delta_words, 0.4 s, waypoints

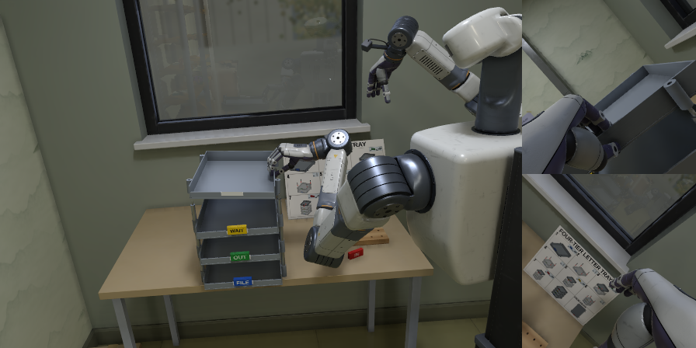R 362 259 1286, 0 100 0, -20 0 98, 96, tips 15 -12 123, 21 106 124, 4 106 125, -13 107 122, -28 104 102. L 8 449 1175, -62 78 5, 77 62 -12, 1, tips 16 -38 124, 20 -56 126, 5 -52 124, -12 -52 121, -28 -60 109. Base. Camera 761, -3 36 93, 100 8 0

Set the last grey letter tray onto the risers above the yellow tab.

R right 1 L right 1 down 4 ccw 1 tipleft 1 close 1t502474489i500515494m500505498r500505498l500500500 B500500500
